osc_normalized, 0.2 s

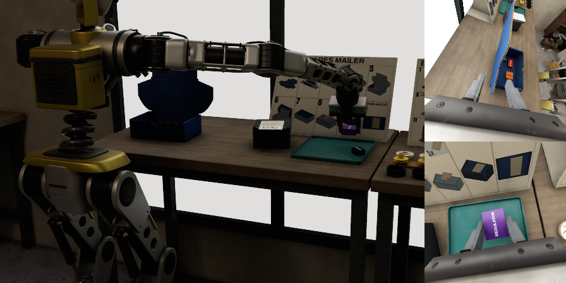R 497 -649 66, 50 4 -87, 7 -100 0, 44. L 534 145 210, -5 -71 -70, -99 -2 10, 46. Base. Camera -1333 -1031 541, 87 41 -27, 42 -91 -3

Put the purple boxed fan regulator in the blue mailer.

[-0.003, -0.002, 0.005, 0.000, 0.000, 0.000, 0.38, 0.000, 0.000, 0.000, 0.000, 0.000, 0.000, 0.17, 0.000, 0.000, 0.000]
